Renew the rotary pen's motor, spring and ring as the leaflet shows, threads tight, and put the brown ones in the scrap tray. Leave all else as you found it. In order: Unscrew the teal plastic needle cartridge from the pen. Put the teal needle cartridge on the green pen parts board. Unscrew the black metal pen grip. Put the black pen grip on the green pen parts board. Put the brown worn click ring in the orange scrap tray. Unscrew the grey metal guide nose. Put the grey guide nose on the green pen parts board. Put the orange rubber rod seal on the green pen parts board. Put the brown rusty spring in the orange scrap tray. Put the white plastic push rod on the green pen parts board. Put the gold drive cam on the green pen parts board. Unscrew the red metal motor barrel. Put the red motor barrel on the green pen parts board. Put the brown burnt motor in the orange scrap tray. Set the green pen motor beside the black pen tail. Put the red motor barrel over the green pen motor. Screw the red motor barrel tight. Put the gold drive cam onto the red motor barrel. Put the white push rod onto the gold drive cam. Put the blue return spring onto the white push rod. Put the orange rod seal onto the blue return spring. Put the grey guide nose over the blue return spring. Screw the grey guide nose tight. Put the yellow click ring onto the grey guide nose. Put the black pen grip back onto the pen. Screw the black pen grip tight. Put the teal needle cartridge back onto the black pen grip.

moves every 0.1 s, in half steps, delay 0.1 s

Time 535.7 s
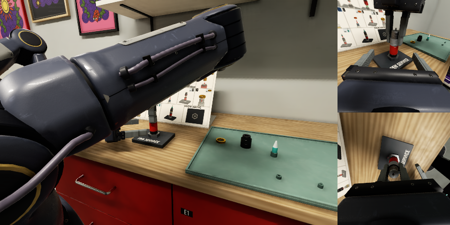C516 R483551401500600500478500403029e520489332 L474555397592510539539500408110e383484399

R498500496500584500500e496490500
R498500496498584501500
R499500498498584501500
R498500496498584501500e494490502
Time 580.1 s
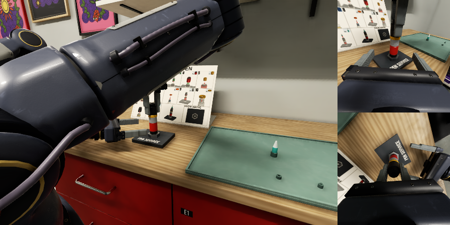C516 R483544401500600501412500452032e516479330 L474555397592510539539500408110e383484399

R499500498498588501500
R499500498500590500500
R498500496500590500500e491486499
R498500496500588500500
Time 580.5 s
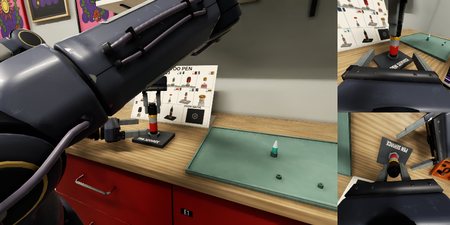C516 R483544401500600500401500516032e514476330 L474555397592509539539500408110e383484398

R498500496500590500500
R498500496500588500500e490488502
R497500497498588501500
R497500499498590501500
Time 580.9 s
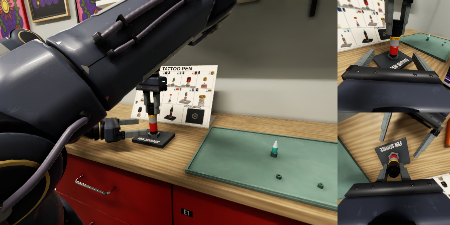C516 R483544401500600500432500573032e512472329 L474555397592510539539500408110e383484398

R497500499500588500500e490488502
R499500498500590500500
R499500498501590502500
R499498498500590500500
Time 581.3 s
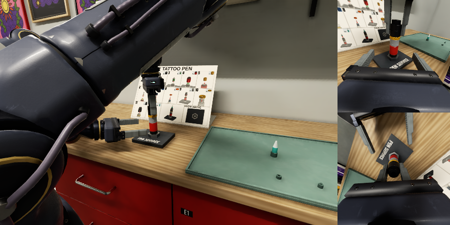C516 R483544401500600500491500600032e509469329 L474555397592510539539500408110e383484399

R499498498500590500500e487488501
R499498498500590500500
R499498498500584500500
R497500497500570500500
